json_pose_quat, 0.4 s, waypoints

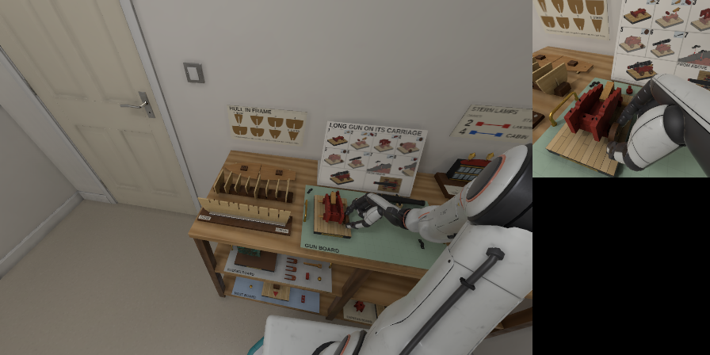R 551 -90 840, 1 57 -82, 100 0 1, 17, tips 22 40 177, 21 94 178, 10 63 94, -14 60 84, -31 58 76. Base. Camera 23 166 1538, 71 9 -70, 13 -99 0
{"arm": {"position": [0.551, -0.090, 0.840], "rotation": [0.206, -0.674, -0.676, -0.215], "gripper": 0.017, "thumb": [0.022, 0.040, 0.177], "index": [0.021, 0.094, 0.178], "middle": [0.010, 0.063, 0.094], "ring": [-0.014, 0.060, 0.084], "little": [-0.031, 0.058, 0.076]}, "base": [0.000, 0.000, 0.000]}

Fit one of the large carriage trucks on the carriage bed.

{"arm": {"position": [0.551, -0.083, 0.840], "rotation": [0.206, -0.674, -0.676, -0.216], "gripper": 0.002, "thumb": [0.021, 0.043, 0.176], "index": [0.022, 0.090, 0.177], "ring": [-0.014, 0.060, 0.085], "little": [-0.030, 0.058, 0.076]}}
